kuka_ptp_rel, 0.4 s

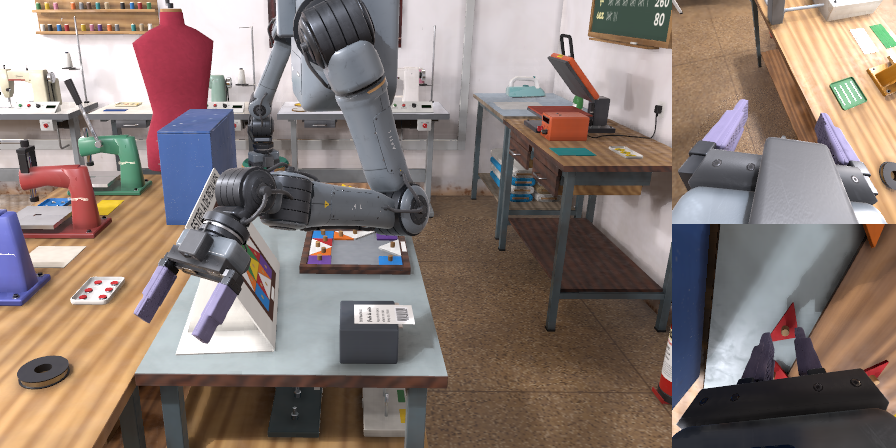R joints -9 90 -60 71 -22 18 -30, 141 -734 890, 0 0 -100, -92 -38 0, 30. L joints -24 -5 41 134 0 -64 16, 306 563 1096, 49 59 -64, 77 -64 0, 94. Torso joints 597. Base. Camera 202 1301 1489, -14 -93 -34, -99 15 0

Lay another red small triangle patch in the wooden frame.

R: PTP_REL {A1 -0.17, A2 0.10, A3 -0.17, A4 0.12, A5 0.35, A6 0.03, A7 0.17}
